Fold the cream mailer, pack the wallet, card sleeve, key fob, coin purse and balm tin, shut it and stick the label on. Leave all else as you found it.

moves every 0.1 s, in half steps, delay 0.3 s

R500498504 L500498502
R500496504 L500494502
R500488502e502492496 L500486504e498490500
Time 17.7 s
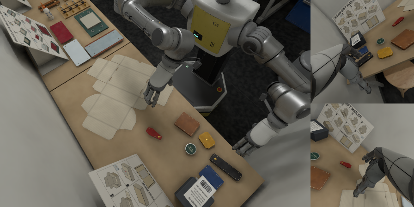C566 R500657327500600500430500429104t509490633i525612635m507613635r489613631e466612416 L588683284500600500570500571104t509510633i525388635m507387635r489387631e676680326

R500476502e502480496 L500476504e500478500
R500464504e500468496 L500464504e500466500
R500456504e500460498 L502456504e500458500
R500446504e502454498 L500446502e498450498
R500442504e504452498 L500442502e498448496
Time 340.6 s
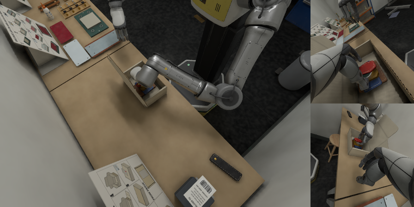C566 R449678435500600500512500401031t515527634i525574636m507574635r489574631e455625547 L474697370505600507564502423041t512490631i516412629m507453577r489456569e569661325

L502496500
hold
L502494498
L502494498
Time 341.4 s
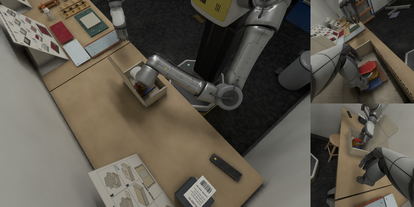C566 R449678435500600500512500401031t515527634i525574636m507574635r489574631e455625547 L474696369505600507564502423040t513488629i516411630m507453580r489457571e569660325

R505486476496486504500t500498500i500502500m500503501r500503500 L504484500
R506474452492472508500t499494500i500506500m500506501r500507500 L504468500
R507466440488464509500t499491500i500509500m500509500r500509500 L502462500
R507468440488464507500t498490500i500510500m500510500r500510500 L502460498
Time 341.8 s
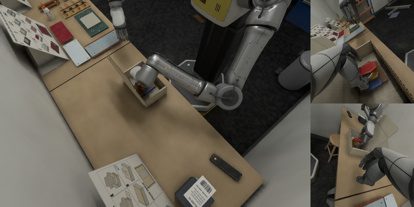C566 R449678433499600499515499401032t515527634i525575636m507574635r489575631e454625546 L474695370505600507564502423040t513488629i516411630m507453580r489457571e568660325

R507468440488464507500t498490500i500510500m500511500r500510500 L513440489
R507468440488464509500t498490500i500510500m500511500r500511500 L523422477
R507468442490464509500t498489500i500511500m500511500r500511500 L530424461498506506500
R507468442490464507500t498489499i500511500m500510500r500511500 L528438453497514512500
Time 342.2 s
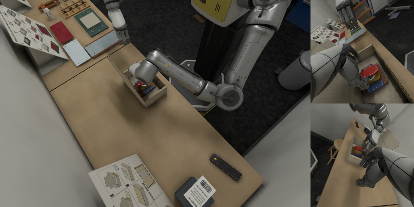C566 R450671421495599490540493408056t513515635i525587636m507587636r489587631e448628535 L474686369505600507564502423040t513488629i516411630m507453580r489457571e568656322

R507468442488464507500t498489499i500510500m500510500r500510500 L526450451497520518500
R505466440488464509500t499491500i500508500m500508500r500508500 L522456453497524520500
R505466442488464509500t499495500r500505500 L522458453497526522500
R505466442490464507500 L522458453497526524500
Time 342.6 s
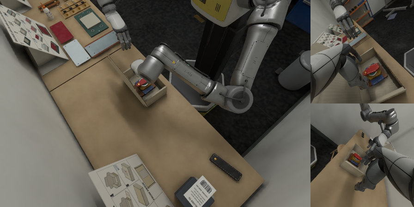C566 R451665409493598480562489423084t510501634i525601636m507601636r489602631e443630522 L479673360498600505557505418040t513488629i516411630m507453580r489457571e573649316

R505468444490466507500 L524458455495526524500
R505470444488466509500 L524460455495526524500
R504476454490472507500 L524460455495526522500
R504480468494480506500 L524462457497526522500
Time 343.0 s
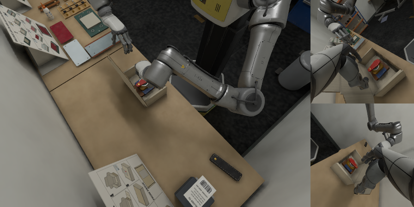C566 R451659396494595471581487442093t510496634i525606636m507606636r489607631e439631508 L483665351481598504540511409040t513488629i516411630m507453580r489457571e580646312

R503488484496490502500 L518468465497522518500
R502494496 L513476475497516514500
R500498502500500500500 L507486488
hold
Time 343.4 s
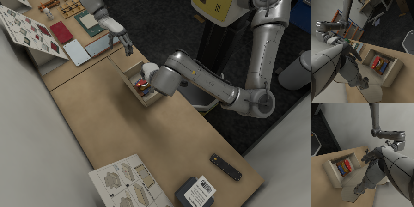C566 R452655389495593465589488456093t510496634i525606636m507606636r489607631e437631499 L487657342467594505521513403040t513488629i516411630m507453580r489457571e586643309

hold
hold
hold
hold
hold
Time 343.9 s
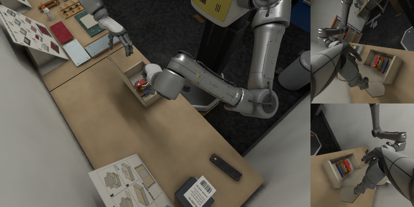C566 R452655389496593465589488456093t510496634i525606636m507606636r489607631e437631498 L487656340465593506517513402040t513488629i516411630m507453580r489457571e587642309

R502496502 L502498502
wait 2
L502498502
hold
Li500499501m500500501
Lt499505503i501493504m499499512r500501505
Lt498511505i504489506m498488534r499498528
Lt497518504i507485504m499457549r499476551
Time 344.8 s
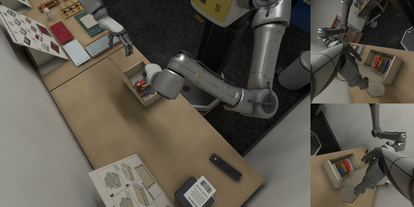C566 R452655389496593465589488456093t510496634i525606636m507606636r489607631e437631498 L487656341465593506518513402040t513488629i516410630m507453581r489457571e586642309

Lt497516501i506488501m500444539r499438550
Li504493500m502457516r501440528
Li502495499m501477501r501459505
Lm501488499r501483498
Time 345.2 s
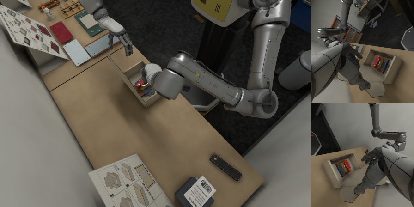C566 R452655389496593465589488456093t510496634i525606636m507606636r489607631e437631498 L487656341465593506518513402087t509507634i523393636m505413634r488430627e586642309

Lm500493500r500493499
L502498502e488516509
Le477542525
Le466560538
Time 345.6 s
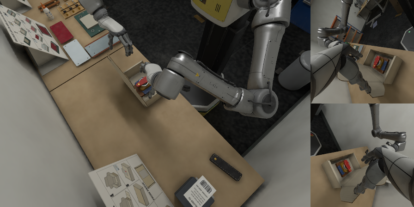C566 R452655389496593465589488456093t510496634i525606636m507606636r489607631e437631498 L487656341465593506517513402104t509510633i525391636m507388635r489387631e586642309

Le460564546
Le458560548
Le466540536
R504498502
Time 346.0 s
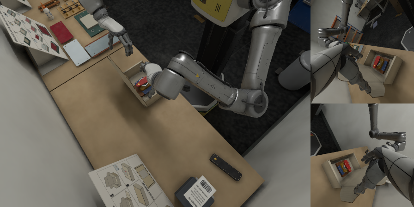C566 R452655389496593465589488456093t510496634i525606636m507606636r489607631e437631498 L487655341464593506517513402104t509510633i525391636m506387635r489387632e583649313

L502498500498500500500
hold
hold
R481506475 L472504491t500497501i500497499m500501500r500501500
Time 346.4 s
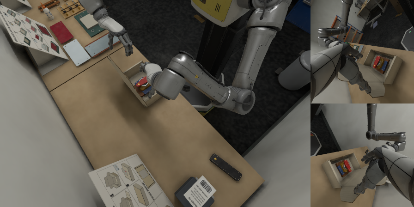C566 R452655389496593465589488456093t510496634i525606636m507606636r489607631e437631499 L487656341464593506517513402104t509510633i525391636m506387635r489387632e578658320

R460516450 L445512481t501494501i500501500m500504500r500504500
R457538444 L439534477500498500500m500505500r500505500
R464556458 L455552480i500500499m500505500r500504500
R479556477498500500500 L477552487500498502500
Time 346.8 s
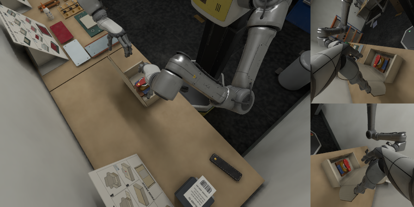C566 R448656384496593465589487456093t510496634i525606636m507606636r489607631e437632493 L482657339465593506517513402100t509507634i524392636m506389635r489389632e574656320

R490542492 L490540494i501496498r500501500
R498522500 L498522498t500501500i501493498
R500508502500500502500 Lt500496500i500494498m500501500
R502500500 Lt500500499i500493498m501500500
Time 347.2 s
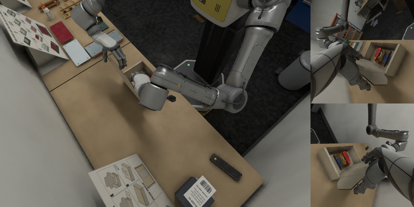C566 R443667378497593464589486456093t510496634i525606636m507606636r489607631e439637487 L475667335465593506518513403092t510504634i524397637m506394635r489393632e571658322

Li500497498m500499500
Lt500502500i501498499
Lt500501500
R506498504500504502500t500502500i500498500m500497500r500496500 L504498502500494500500t500497500i500500498m500504500r500504500
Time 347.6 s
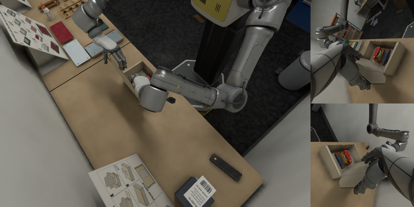C566 R442668378496593464589487457093t510496634i525606636m507606636r489607631e439637487 L475668335464593505518513403093t510503633i524394637m507394635r489393632e571659323

R510498508500514504500t501506500i500494500m500494500r500493500 L510498506498486500500t501493500i500503498m500508500r500507500
R511498511500522504500t501508500i500491500m500491500r500490500 L514498509496478502500t501491500i500498499m500510500r500510500
R513498513500524504500t500498500i500490500m500490500r500490500 L516498509496476502500t502490500i500490499m500510500r500511500
R513498511500524504500i500490500m500490500r500489500 L513498511496476502500t500501500m500510500r500512500e519524511
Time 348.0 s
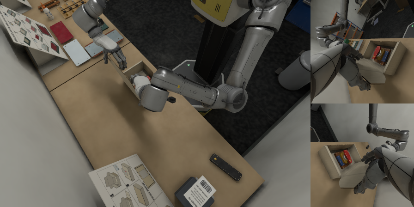C566 R443668378493593465587488453088t510499634i525603636m507602636r489603631e439638489 L475668335464593504523512403086t510500634i525398636m506398635r489397631e572660323

R514500509500524506500i500490500m500490500r500488500 L511500511496476502500m500510500r499512500e515524513
R514500507500524506500i500490500m500489500r499488500 L509500512494476502500m500511500r499512500
R516500505500524504500t500499500i500490500m500494500r499488500 L509500512496476500500t500497500m500503500r499502500
R516498505500524504500i500495500m500495500r499495500 L509500512496476500500t501488501i500505502m500498500r499494500
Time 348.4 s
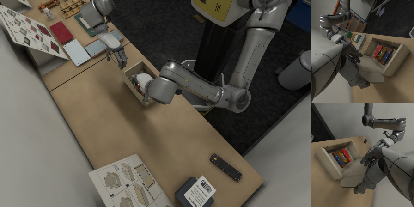C566 R445668380485593467579491439077t510496634i525589636m507589636r489592631e439638495 L478668337463593494538510408082t511498634i525388635m506411635r490408631e577664325

R516498503500522504500t500502500m500499499r500495500 L507500514496478502500t501479500i500509502m500499499
R516498501500522504500t500515502i499494499m500496499r500493500 L505500516496478502500t501477499i500511503m500503499
R516498501500522504500t501529502i499487497m500493498 L503498518496478502500t500482499
R520500497502526504500t501536500i499484496m499491498 L501500522496476500500t500483497i500511500m500508499r500502500
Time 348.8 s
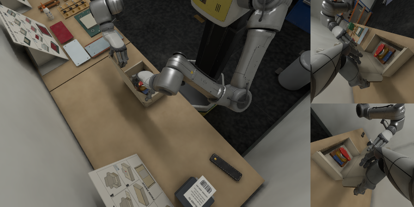C566 R447668381477593470568494427071t509494633i525581636m507582636r489584631e440640498 L479668339465593486552507415070t512490634i525394637m506414635r489406632e580668326

R526500491502532506500t500528498i499490497 L499498528494470500500t500485497i500510499m500508499r500506500
R531500486500534506500t500523494i499489497m500490498r500496500 L494496532494466502500t500486497i500508498m500508499r500509500
R529496481500530508500t500499498i501514503m501506502r500502500 L490496532494468502500t500488497i500505498m500507499r500509500
R525496481500526508500t499493499 L491496528494472502500t500488498i500506499m500507500r499508500
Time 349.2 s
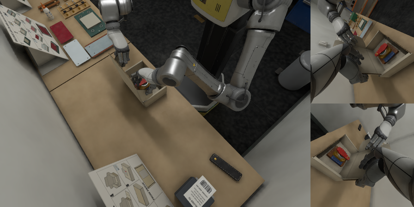C566 R450668381469592476554497416029t514524635i524565632m506573633r489578631e442644496 L480668342468592477567504426042t515474633i524408638m506422634r489408631e580671330

R519496481500522506500t499491501i501515503m500509502 L489498523494478502500t500488497i500507499m500509500r499509500e475514529
R515498483498520504500 L487498519496480504500t498512502i500507499m500491502r500504500e477514527
R513496481496520504500r499502500 L485498515496480506500t497518503m500489502e479514527
R511498485494516504500t501504500 L487498511498484506500t497518503r500499500
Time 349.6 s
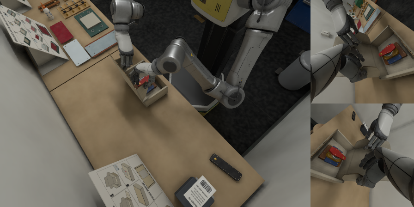C566 R455667377461590483537498407043t513519634i525578635m507578635r489578631e444650489 L478667347473591467580502440023t516464631i524416636m506432633r488420631e576675335

Rt501506500 Lt498509501
Lm500499500
Rt501506499r500501500 Lt500499500
Rt501506499 Lt501496500
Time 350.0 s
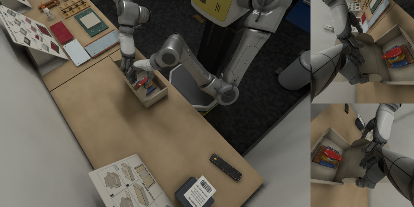C566 R456667375458589484527496404045t513518634i525579635m507579635r489579631e446654484 L475667349474589463586504449048t513485635i524421635m506421635r489421631e573677339

Rt501506499 Lt501494500
Lt501492500
Rt501506500r500501501 L502498502t501492499
Lt501492499
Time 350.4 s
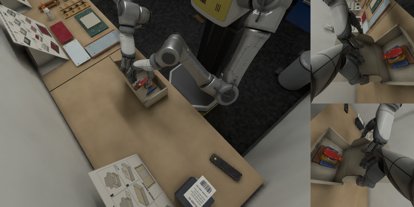C566 R456667375458589484527496404042t514521634i525579635m507579635r489580631e446654484 L475667349474589463586504449049t513486635i524421635m506421635r489421631e573677339

hold
Lt501494499
hold
hold
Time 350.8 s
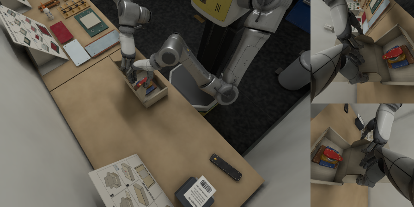C566 R456667375458589484527496404040t514523634i525579635m507579635r489580632e447654484 L475667349474589463586504449042t514479634i524421635m506421635r489421631e573677339

R502498500t500503499r500501500
hold
R499492510t500500499i500502500m500503500r500503499 L510492497t500500499i500497501m500497500r500496500
R496474532t499495500i500506500m500506500r500507499 L531474486t499505500i500494500m500493500r500493500
R497456550500502498500t498491500i500509500m500509500r500509500 L545456476502498500500t498510500i500491500m500491500r500490500
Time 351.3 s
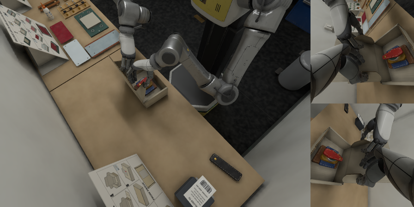C566 R456667375458589484527496404039t514523634i525579635m507579635r489580632e446654484 L475667349474589463586504449040t514477634i524421635m506421635r489421631e573677339

R501448552498508492500t498487500i500510500m500510500r500509500 L547448474508492498500t498514500i500490500m500490500r500490500
R502450542497514484500t498485499i500510500m500510500r500509500 L539452476516488499500t497516500i500489500m500490500r500490500
R494458530497518476500t498488500i500510500m500510500r500510500 L529460477524482497500t498511500i500490500m500490500r500490500
R489466521495522472500t499494500i500507500m500507500 L519468475528480495500t499505500r500494500
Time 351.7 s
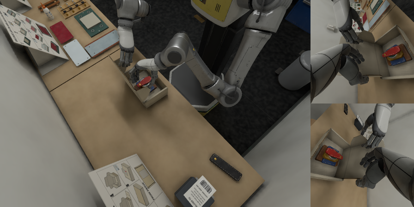C566 R455660382459590484525494403059t513514634i525589635m507589635r489590631e444650491 L482660345475590465587505451060t512487634i524411635m506411635r489410632e576675335

R485472521496524470500 L515472473530478496500
R481476523494524470500 L516474469530478496500t500499500e503484480
R475478525493522472500 L518476467530478496500e513478471
R469484522495522472500 L516480463528478495500
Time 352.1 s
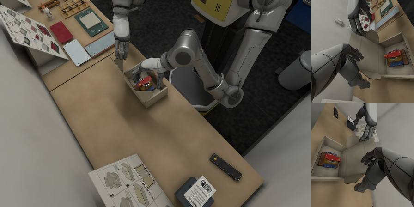C566 R454654387472595486511489401079t511503634i525598635m507598635r489600631e443648494 L486654342479595477592511462081t511498634i525401635m507401635r488401632e575673334

R463488520495522472500 L512488459528478497500
R459494518494522470500 L506494456530478498500e519488483
R457500516493524472500 L504500454530478496500e525484475
R457504512493524472500 L500502454528478495500e515490485
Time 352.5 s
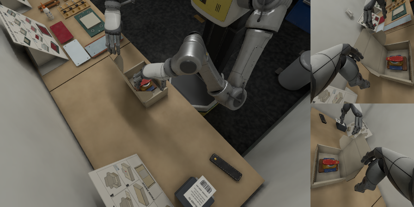C566 R448650392493599485490485402080t511503634i525599635m507599635r489600631e444648500 L490650334484599497597515482080t511497634i525401635m507401635r488401632e577670330

R460510504495522472500 L494510456528478497500
R462514496495522472500 L488514461528478497500
R464518490493524472500 L484518469528478497500
R469520488493524472500 L481520475528478497500
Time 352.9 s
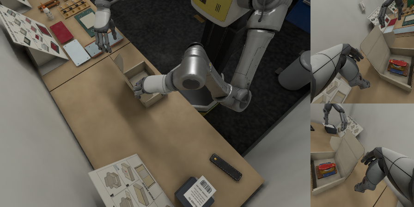C566 R440651394511597481471485405080t511503634i525599635m507599635r489600631e446650504 L489651325486598516599514500080t511497634i525401635m507401635r488401632e580668327

R473520487493522472500 L479520479528478497500
R477522487493522472500 L479522481528478497500
R479522485493524472500 L479522483528478497500
R481524485493524474500 L481524485528478497500
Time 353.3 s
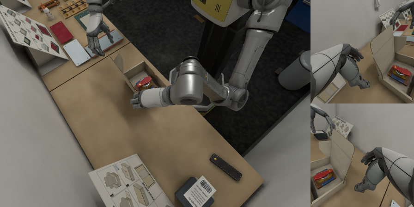C566 R433655391528592474454489412080t511503634i525599635m507599635r489600631e448655502 L485655320484593534598510518080t511497634i525401635m507401635r488401632e578670330

R485524485493522474500 L481526487528478497500
R487526487495522472500 L483526489528476497500
R491526488495524472500 L482526495528476495500
R495528488493524472500 L484528499528478495500
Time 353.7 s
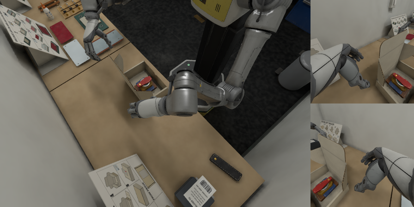C566 R429660387541584465439497421080t511503634i525599635m507599635r489600631e451660500 L480660317480584550594502534080t511497634i525401635m507401635r488401632e575673333

R499528488493522472500 L488528503528478497500
R503528488493522472500 L492530506528478497500
R507528488493524472500 L492530510530478498500
R511528489495522474500 L491528512526480497500
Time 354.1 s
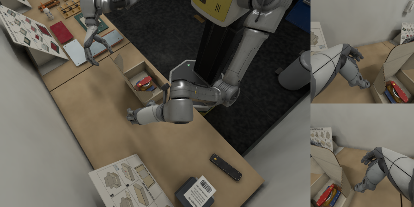C566 R428665384552572454427509432080t511503634i525599635m507599635r489600631e455666498 L476665317473573563587491548080t511497634i525401635m507401635r488401632e574676338

R515524487497514482500 L491524518518486499500
R515520485498508492500 L491518518508492498500
L495510512
L500502504500500500500
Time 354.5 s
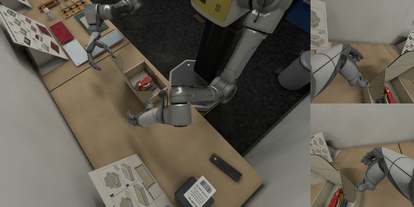C566 R429671381556561445421520442080t511503634i525599635m507599635r489600631e461673496 L474671319465561571580480557080t511497634i525401635m507401635r488401632e573681345

hold
hold
R530494498t501504500i500497500m500497500r500497500 L507496528t500497500i500503500m500503500r500502500
R555492491t501506500i500495500m500495500r500495500 L511492553t501495500i500505500m500505500r500504500
R563492489t501506500i500495500m500495500r500495500 L513492561t501495500m500505500r500504500
